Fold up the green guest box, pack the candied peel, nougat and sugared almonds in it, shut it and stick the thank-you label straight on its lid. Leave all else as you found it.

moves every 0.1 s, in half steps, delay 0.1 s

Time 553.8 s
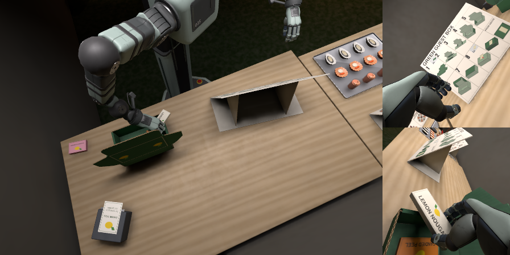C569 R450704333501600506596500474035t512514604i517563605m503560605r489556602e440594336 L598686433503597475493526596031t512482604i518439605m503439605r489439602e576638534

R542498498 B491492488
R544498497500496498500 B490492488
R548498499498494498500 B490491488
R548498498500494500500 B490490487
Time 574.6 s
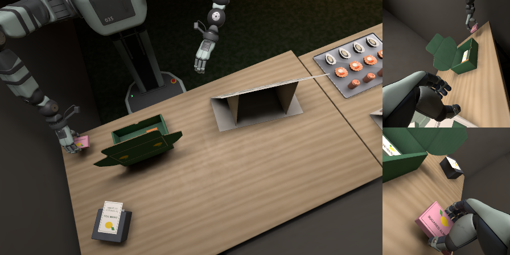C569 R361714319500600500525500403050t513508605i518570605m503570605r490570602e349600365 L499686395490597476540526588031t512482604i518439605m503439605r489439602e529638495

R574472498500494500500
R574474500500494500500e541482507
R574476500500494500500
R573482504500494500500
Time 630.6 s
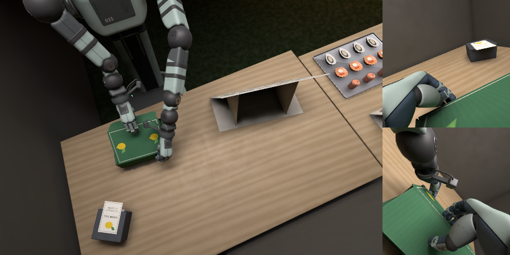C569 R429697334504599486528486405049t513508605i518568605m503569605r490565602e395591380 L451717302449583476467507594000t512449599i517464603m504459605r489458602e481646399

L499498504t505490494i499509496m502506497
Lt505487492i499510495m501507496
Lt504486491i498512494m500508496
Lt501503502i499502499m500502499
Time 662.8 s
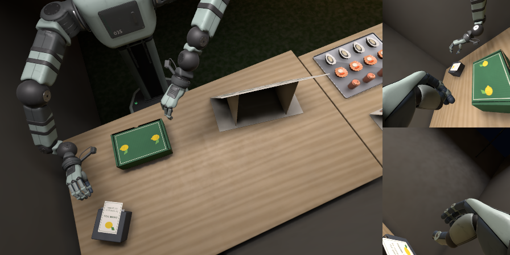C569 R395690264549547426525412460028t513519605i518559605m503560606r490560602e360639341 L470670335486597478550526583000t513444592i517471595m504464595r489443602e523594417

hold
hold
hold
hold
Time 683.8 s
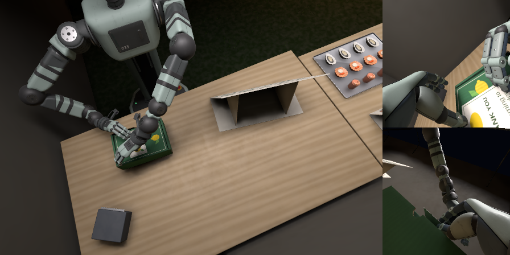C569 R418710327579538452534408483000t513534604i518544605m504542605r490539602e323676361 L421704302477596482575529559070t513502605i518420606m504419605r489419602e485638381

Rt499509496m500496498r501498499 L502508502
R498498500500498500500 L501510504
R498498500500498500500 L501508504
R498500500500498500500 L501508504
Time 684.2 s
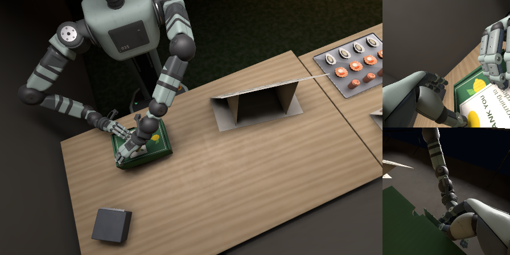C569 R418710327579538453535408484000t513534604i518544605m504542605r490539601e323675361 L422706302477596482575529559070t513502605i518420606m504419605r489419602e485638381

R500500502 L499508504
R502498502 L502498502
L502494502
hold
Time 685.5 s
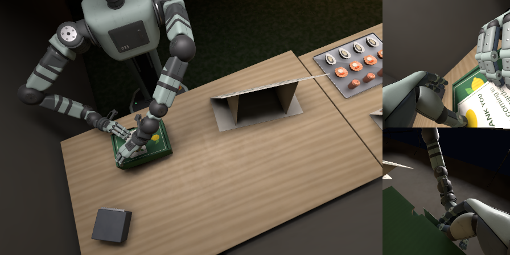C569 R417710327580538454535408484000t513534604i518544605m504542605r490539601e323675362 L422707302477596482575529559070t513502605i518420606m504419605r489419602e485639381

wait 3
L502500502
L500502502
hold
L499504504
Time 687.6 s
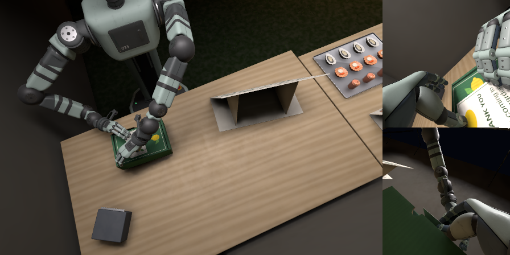C569 R417710327580538454535408484002t513533604i516547604m504547605r490545602e323675362 L421708302478596482575529559070t512502604i518420606m504419605r489419602e484640380

Ri500502500m500504501r500504501
Ri500502500m500504501r500504501 Lt501498501
Ri500502500m500504501r499504501
Ri500502500m500504501r499504501
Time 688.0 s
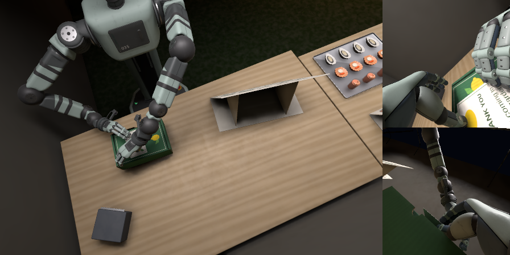C569 R417710327580538454535408484005t513533604i516549604m504551606r490550603e323675362 L421708302477596482575529559070t512502604i518420606m504419605r489419602e484639380

Ri501502500m500504501r499504501
R499498504i501502500m500504501r500504500 Lt501499500
R498498508i500502500m500504500r500503500
R497496512i500503500r500503500
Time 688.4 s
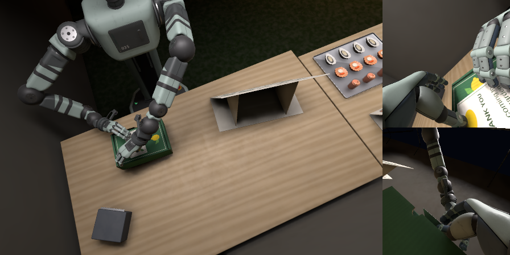C569 R417710327580538454535408484008t513533604i517551604m504555607r489554604e323675362 L421707302478596482575529559070t512502605i518420606m504419605r489419602e484639380

R497496514r500503500 Lt501499500
R497496514i500503500
R499496514i500503500
R499496512i500503500
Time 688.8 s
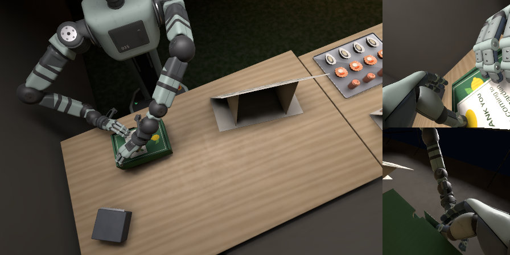C569 R416710329580538454535408484012t513533604i517555604m504559607r489558604e322675362 L421707302478596482575529559070t513502605i518420606m504419605r489419602e484639380

R497498512
R497498514 L500502502
R497498514 Lt501500500
R499496514i500501501r500501500 L502500502t500501500
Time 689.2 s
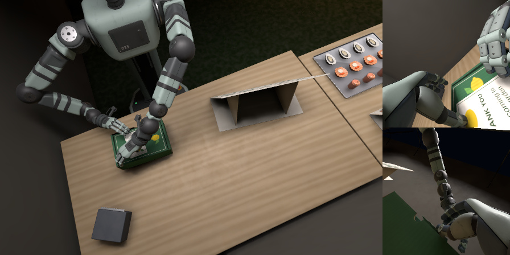C569 R416710331580538454535408484012t513534604i517557604m504559607r489558604e321674363 L421708302477596482575529559069t513501605i518420606m504419605r489419602e484640380

R499496514m500501500r500502499 L502500502
R499496514i501502501 Lt499501500
Rm500502499r500502499 L500500502
hold
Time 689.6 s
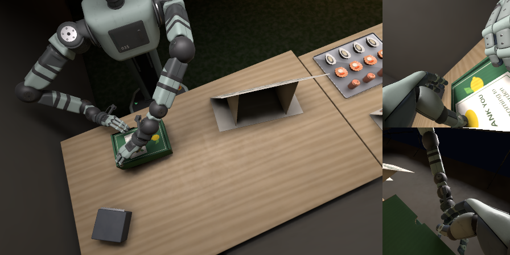C569 R415709334580538454535408484013t513534604i517559605m504559607r489560603e320674364 L421708302477596482575529559070t513502605i518420606m504419605r489419602e484640380

Rr500501499 L501502504
Rm500500499r500500499 Lt500499500
L502502502
hold
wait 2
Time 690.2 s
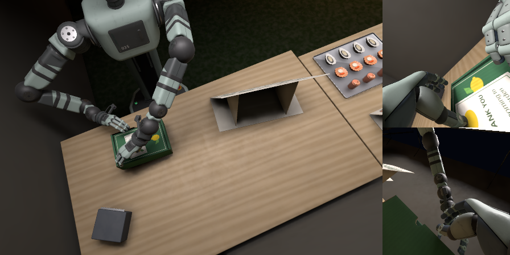C569 R415709334580538454535408484013t513534604i518560605m504560605r489561602e320674364 L421708302477596482575529559070t513503604i518420606m504419605r489419602e484640380

hold
hold
Lt500499500
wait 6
L502500502t500498500
hold
hold
R500500502
Lt500499501
R502498500
R507496497503502505500
R510496494504504509500
R512496491507504514500
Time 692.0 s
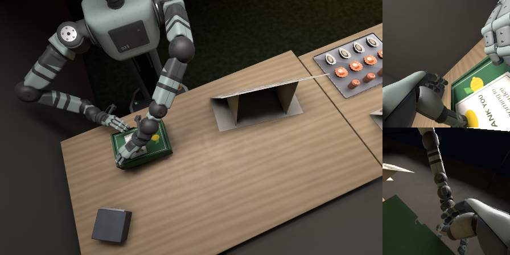C569 R416709334579540454536408483013t513534604i518560605m504560605r489561602e320674364 L421708302477596482575529559070t513502605i518420606m504419605r489419602e484640380

R515496487509504516500
R516498485511506517500 L501500504t499500500
R516502483511506517500
R514502485509506514500
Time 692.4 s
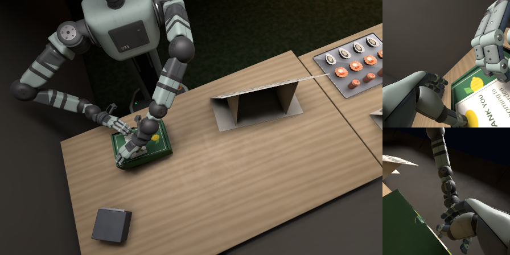C569 R418709331573551454545414476013t513534604i518560605m504560605r489561602e319670364 L421708302477596482575529559069t512501605i518420606m504419605r489419602e484640380

R510502490506504512500 Lt500501499
R507500495
hold
hold
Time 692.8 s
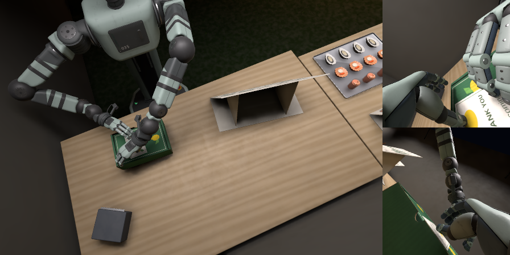C569 R420710328567559454551419471013t513534604i518560605m504560605r489561602e319668363 L421708302477596482575529559069t512501605i518420606m504419605r489419602e484640380

Lt500501500
R502500502
R502502502
R502504502
R502504502 Lt501502500
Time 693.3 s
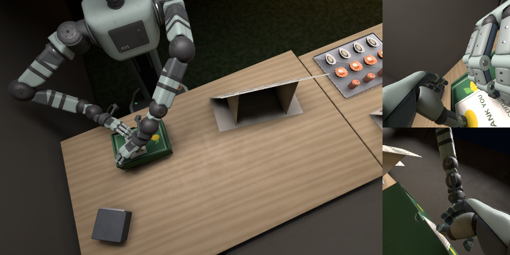C569 R420710328567559454551419471013t513534604i518560605m504560605r489561602e320668363 L421708302477596482575529559070t512502604i518420606m504419605r489419602e484640380

R502504502
R502504502
R502504502
R502504502
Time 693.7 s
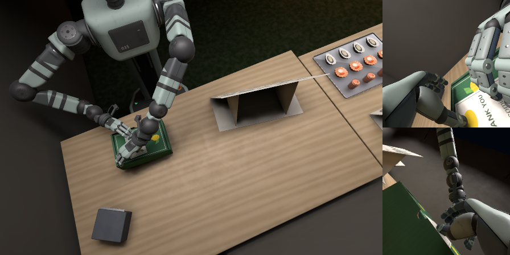C569 R420711328567558454551419471013t513534604i518560605m504560605r489561602e320668362 L421708302477596482575529559070t512502605i518420606m504419605r489419602e484640380

hold
R502498502
hold
hold
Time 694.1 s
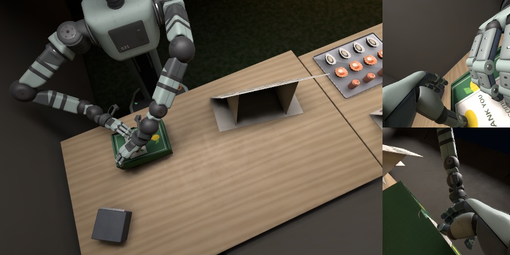C569 R420712328567559454551419471012t513536603i518560605m504560605r489561602e320669362 L421708302477596482575529559070t513502605i518420606m504419605r489419602e484640380

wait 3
R502500502
R502502502
R502504502
hold
R505502503
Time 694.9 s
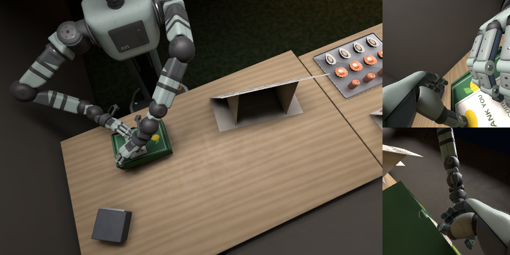C569 R420712328567558454551419471011t513537603i518560605m504560605r489561602e320669362 L421708302477596482575529559070t513502605i518420606m504419605r489419602e484640380

R507500504
R507500504
R507500504
hold
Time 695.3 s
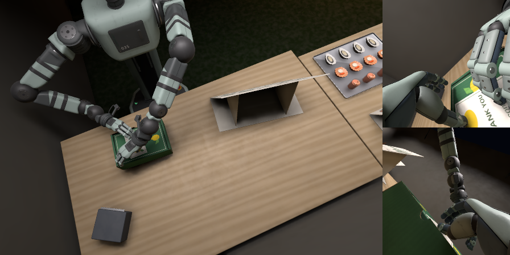C569 R421712328567558454551419471011t513537603i518560605m504560605r489561602e321669361 L421708302477596482575529559070t513502605i518420606m504419605r489419602e484640380

hold
hold
R502494502 L502494502t501506500i500496500m500496500r500496500
R500486500 L502488502t501510498i500493499m500493500r500492500
R492476492500502500500 L503482507500496500500t500510498i500492499m500492500r500491500
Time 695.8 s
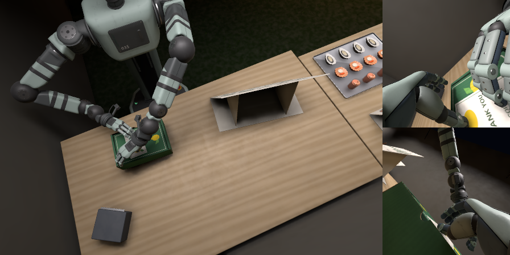C569 R422712328567559454551419471012t513536603i518560605m504560605r489561602e321669361 L421708302477596482575529559076t513506605i518417606m504417605r489417603e484640380

R481470483498506498500 L505482513500492498500t499504499
R468466470495516493500 L506486518503484497500t499500500
R458466458494524490500 L505494522505476495500
R456470451494528490500 L505496522508472494500
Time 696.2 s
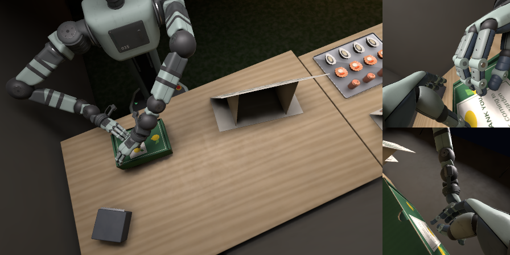C569 R416706323565556448546417468013t513535604i518560605m504560605r489561602e318666364 L422705305481596482570526566081t513511603i518412605m504411605r489410602e485635382

R456472451492530490500 L508498520508472494500
R458474451492530488500 L508498520508472494500
R463474448492530490500 L505500522508474494500
R469472438494526492500 L505500522508474494500
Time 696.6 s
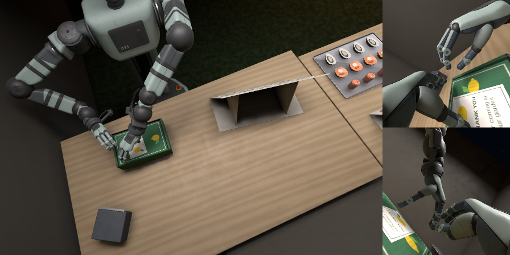C569 R407700311556548433532412464013t513534604i518560605m504560605r489561602e317667365 L424705309489598485556519581081t513511603i518412605m504411605r489409602e484629383

R477470429497522495500 L505502524508472494500
R490464420500518498500 L503506523509472496500
R499462416502514500500 L502508525509474498500
R504462413502514500500 L504512526509474498500
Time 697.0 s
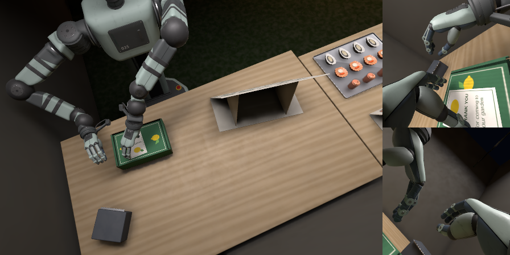C569 R402694297548545425524411462013t513534604i518560605m504560605r489561602e319665362 L424706313494599488542513590081t513511603i518412605m504411605r489409602e480625384

R505466417502512502500e521488478 L504512526509474496500
R505470431502510502500 L501510521509478496500
R503478449502508500500 L500506516507482497500
R502484474
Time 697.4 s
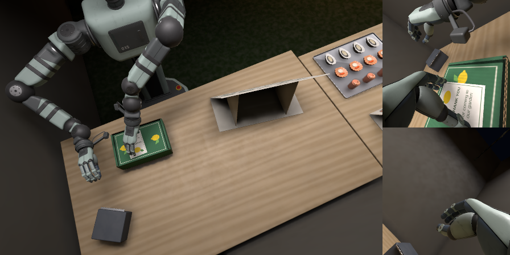C569 R403687277540547421521412458013t513534604i518560605m504560605r489561602e324662358 L425709318498600495523505597081t513511603i518412605m504411605r489409602e476624384

R502494492500502502500 L503500507
hold
hold
hold
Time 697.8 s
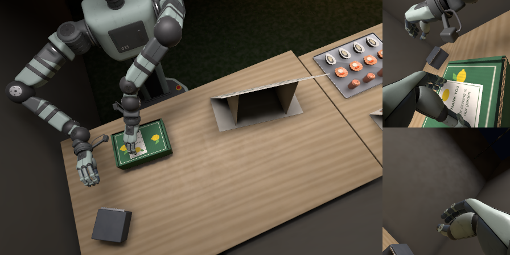C569 R403686275539547421521412458013t513534604i518560605m504560605r489561602e325661356 L425709319499600496521505598081t513511603i518412605m504411605r489409602e474623384

hold
L500502502
L498508500
L498510500
L498508502
hold
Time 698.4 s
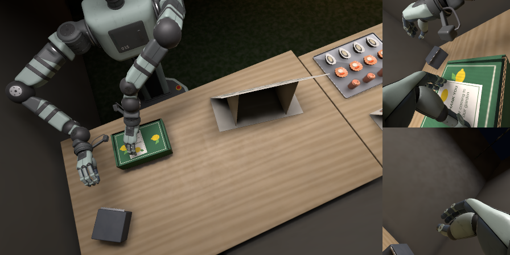C569 R403686275539547421521412458013t513534604i518560605m504560605r489561602e325661356 L425711318499600496520504598081t513511603i518412605m504411605r489409602e474625384

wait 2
L502500502
hold
L502502502
L502502502
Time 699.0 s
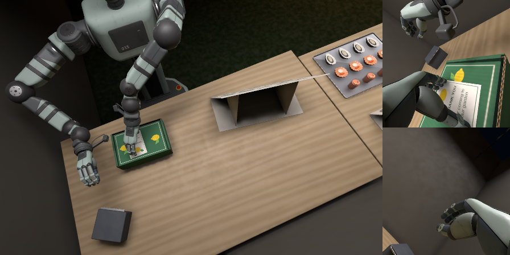C569 R403686275539547421521412458013t513534604i518560605m504560605r489561602e325661356 L425712318499600496521504598081t513511603i518412605m504411605r489409602e474625384

L502504502
hold
hold
hold
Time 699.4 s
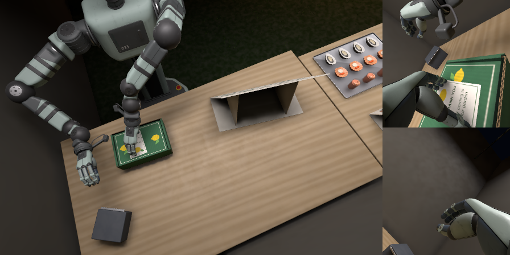C569 R403686275539547421521412458013t513534604i518560605m504560605r489561602e325661356 L425712318498600495521505598081t512511603i518412605m504411605r489409602e474625384

Lm499499500
hold
hold
L502502502
hold
Lt501500500
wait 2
L502502502500498500500m500498500
L502502502500500502500
L503502505500504500500t500499500
L503502505500506500500
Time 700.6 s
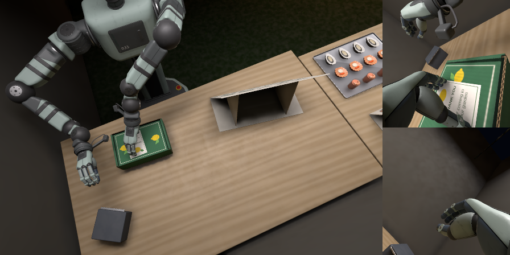C569 R403686275539547421521412458013t513534604i518560605m504560605r489561602e325661356 L424712318498600495520506598081t513511603i518412605m503410605r489409602e474626384

L503502503500508500500
L503502503500508500500m501501500
L505502503500506500500m501501501
L505502503500504500500m501502501
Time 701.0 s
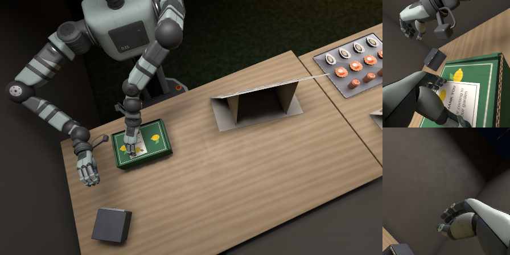C569 R403686275539547421521412458013t513534604i518560605m504560605r489561602e325661356 L425712318498600495525506597081t514511603i518412605m503408605r489409602e475625384

hold
Lt498499500
Lm500503500
Lt498498500
Lt498497500
Lm500503501
Lt499497501
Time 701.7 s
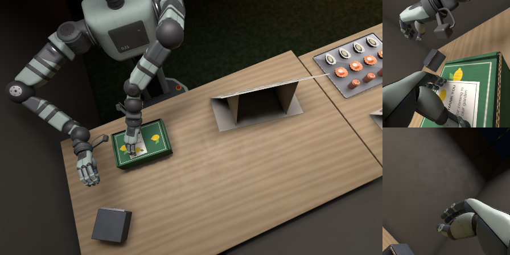C569 R403686275539547421521412458013t513534604i518560605m504560605r489561602e325661356 L425712318498600495527506596081t513509603i518412605m503409605r489409602e476625384

Lt499496501m500503501
Lt499495501
Lt499496500
Lt499497500m500503500
hold
Lt500498501
hold
hold
hold
Lt500498500m500501501
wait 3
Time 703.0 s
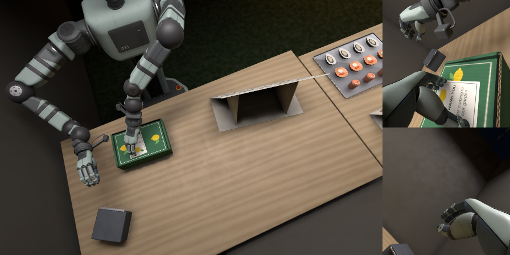C569 R403686275539547421521412458013t513534604i518560605m504560605r489561602e325661356 L425712318498600495527506596081t513508603i518412605m504411605r489409602e476625384

Lm500501500
hold
hold
Lt501498501m500500501
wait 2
Lt501498500m500499499
Lt501499500
hold
Lt501498501
Lm499499500
L501506504
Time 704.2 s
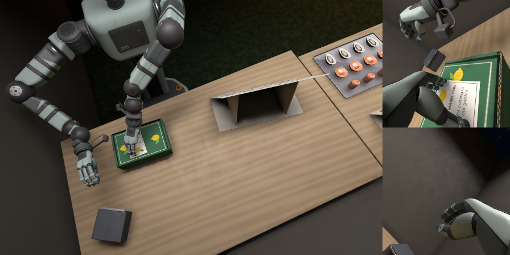C569 R403686275539547421521412458013t513534604i518560605m504560605r489561602e325661356 L425712318498600495527505596081t513508603i518412605m504411605r489409602e476625384

Lt501499500
L502508502
L502508502t501499500
hold
hold
L502510502m500500501
hold
Lm501500501
L501510504
Lm501499500
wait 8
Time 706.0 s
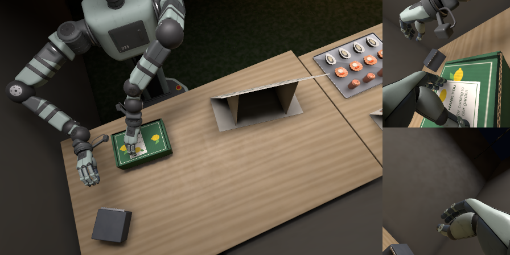C569 R403686275539547421521412458013t513534604i518560605m504560605r489561602e325661356 L425712318498600495527506596081t513508603i518412605m503410605r489409602e476625384

hold
Lt502498500
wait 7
Lm501500500
hold
hold
hold
hold
Lm501501501
hold
hold
hold
hold
hold
Lm500501500
hold
hold
Lt501498501
hold
hold
hold
Lm501500501
hold
hold
Lt501498500
hold
L501506504
L501496504
